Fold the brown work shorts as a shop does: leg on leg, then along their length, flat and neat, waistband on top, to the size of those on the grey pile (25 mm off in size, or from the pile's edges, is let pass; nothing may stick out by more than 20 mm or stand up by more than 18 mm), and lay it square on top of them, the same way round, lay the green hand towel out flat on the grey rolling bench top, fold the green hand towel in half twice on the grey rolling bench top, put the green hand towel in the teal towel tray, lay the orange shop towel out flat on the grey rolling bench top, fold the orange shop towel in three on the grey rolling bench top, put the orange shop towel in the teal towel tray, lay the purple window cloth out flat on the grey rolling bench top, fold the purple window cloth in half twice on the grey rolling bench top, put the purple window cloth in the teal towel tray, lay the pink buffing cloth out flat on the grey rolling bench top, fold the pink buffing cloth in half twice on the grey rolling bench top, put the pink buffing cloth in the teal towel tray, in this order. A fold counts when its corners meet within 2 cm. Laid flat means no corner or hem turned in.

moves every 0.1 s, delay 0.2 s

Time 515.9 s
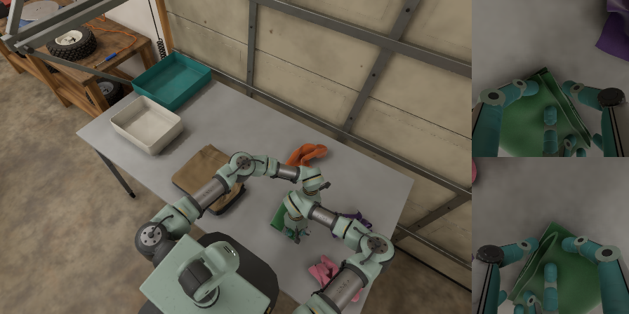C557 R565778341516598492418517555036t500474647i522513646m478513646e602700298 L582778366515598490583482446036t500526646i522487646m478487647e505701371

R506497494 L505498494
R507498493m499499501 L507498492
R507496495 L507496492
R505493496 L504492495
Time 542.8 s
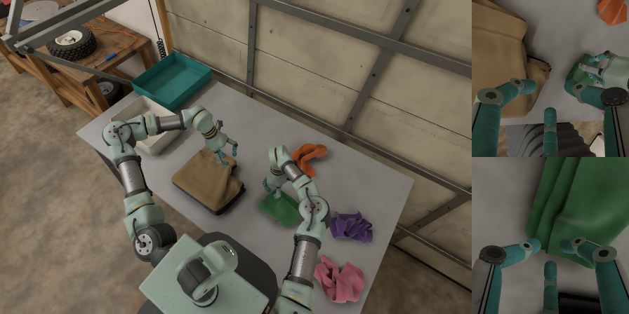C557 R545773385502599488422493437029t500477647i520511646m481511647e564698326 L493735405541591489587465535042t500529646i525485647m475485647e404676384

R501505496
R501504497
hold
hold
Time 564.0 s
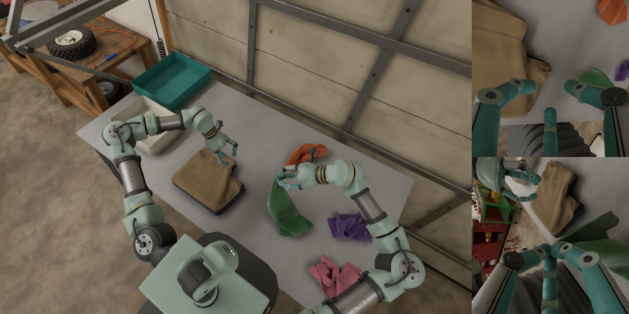C557 R542709366430565531551575458001t500493648i506505647m491505649e610689285 L493735405541591489587465535042t500529646i525485647m475485647e404676384

hold
hold
hold
hold
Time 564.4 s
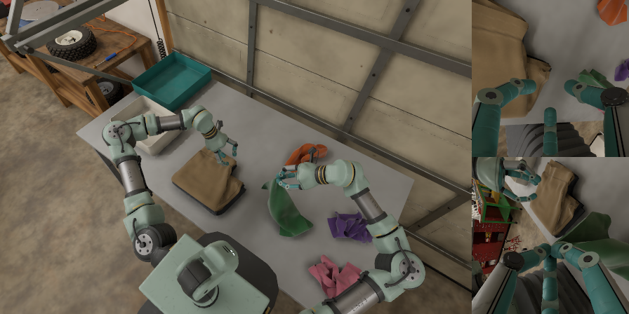C557 R542709366430565531551575458001t500493648i506505647m491505649e610689285 L493735405541591489587465535042t500529646i525485647m475485647e404676384

hold
hold
hold
hold
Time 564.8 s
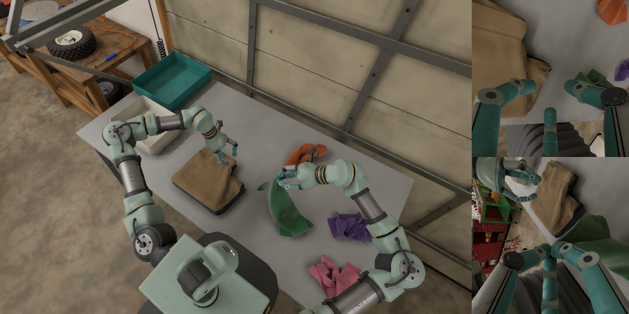C557 R542709366430565531551575458001t500493648i506505647m491505649e610689285 L493735405541591489587465535042t500529646i525485647m475485647e404676384

hold
hold
hold
hold
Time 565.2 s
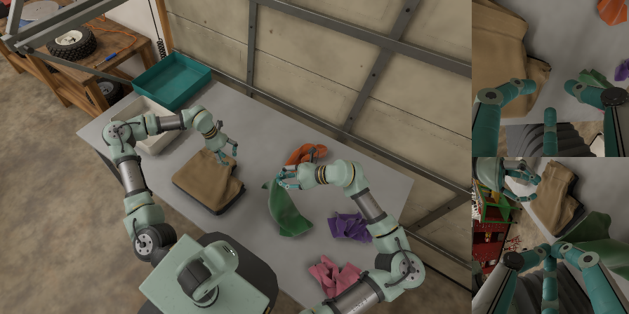C557 R542709366430565531551575458001t500493648i506505647m491505649e610689285 L493735405541591489587465535042t500529646i525485647m475485647e404676384

hold
hold
hold
hold
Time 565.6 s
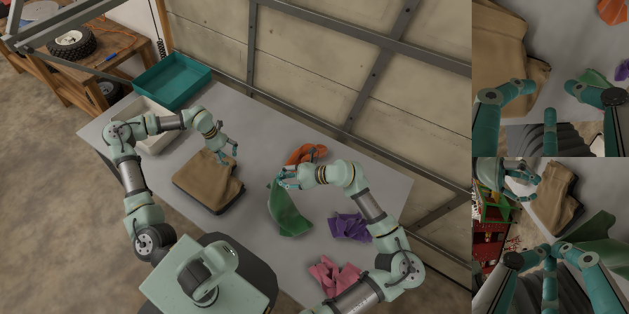C557 R542709366430565531551575458001t500493648i506505647m491505649e610689285 L493735405541591489587465535042t500529646i525485647m475485647e404676384

hold
hold
hold
hold
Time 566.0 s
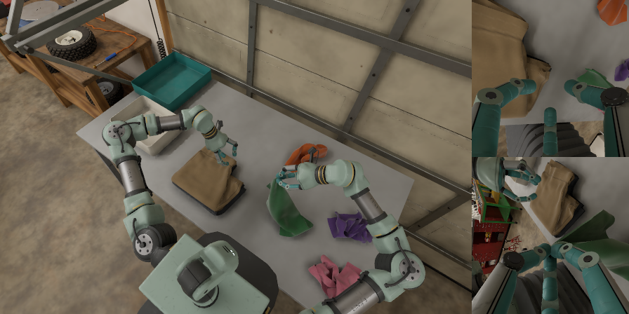C557 R542709366430565531551575458001t500493648i506505647m491505649e610689285 L493735405541591489587465535042t500529646i525485647m475485647e404676384

hold
hold
hold
hold
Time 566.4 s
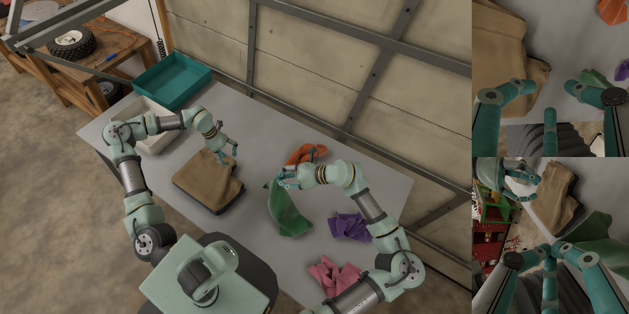C557 R542709366430565531551575458001t500493648i506505647m491505649e610689285 L493735405541591489587465535042t500529646i525485647m475485647e404676384

hold
hold
hold
hold
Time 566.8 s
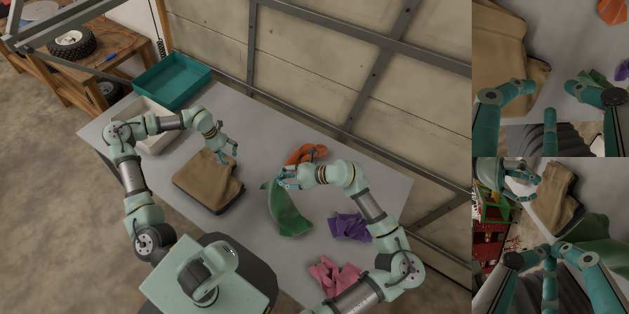C557 R542709366430565531551575458001t500493648i506505647m491505649e610689285 L493735405541591489587465535042t500529646i525485647m475485647e404676384

hold
hold
hold
hold
hold
